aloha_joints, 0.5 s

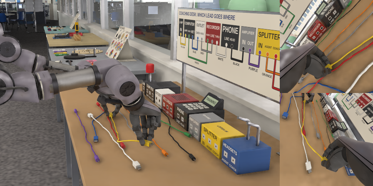R joints 13 -1 84 17 -63 -45, 547 -222 885, 9 -13 -99, 78 62 -1, 10, tips 15 35 124, 22 60 125, 5 59 126, -12 43 56, -28 40 51. L joints 25 -4 48 -11 -35 -6, 610 244 821, 3 17 -98, -99 17 0, 10, tips 14 -34 124, 21 -58 126, 5 -59 125, -12 -41 58, -27 -38 53. Torso joints 603. Base. Camera 127 -1104 1291, 40 88 -26, 91 -42 0
[0.433, -0.073, 0.840, -0.184, -0.610, -0.108, 0.10, 0.014, -0.034, 0.124, 0.021, -0.058, 0.126, 0.005, -0.059, 0.125, -0.012, -0.041, 0.058, -0.027, -0.038, 0.053, 0.222, -0.021, 1.458, 0.289, -1.103, -0.777, 0.10, 0.015, 0.035, 0.124, 0.022, 0.060, 0.125, 0.005, 0.059, 0.126, -0.012, 0.043, 0.056, -0.028, 0.040, 0.051, 0.603, 0.000, 0.000, 0.000]

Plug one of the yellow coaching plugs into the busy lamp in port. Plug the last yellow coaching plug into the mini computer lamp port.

[0.351, -0.070, 1.196, 0.014, -0.918, -0.407, 0.00, 0.019, -0.069, 0.108, 0.019, -0.037, 0.117, 0.005, -0.043, 0.117, -0.012, -0.042, 0.056, -0.027, -0.040, 0.051, 0.211, -0.029, 1.541, 0.342, -1.218, -0.876, 0.00, 0.020, 0.067, 0.110, 0.021, 0.042, 0.118, 0.005, 0.043, 0.117, -0.012, 0.043, 0.056, -0.027, 0.040, 0.051, 0.603, 0.000, 0.000, 0.000]
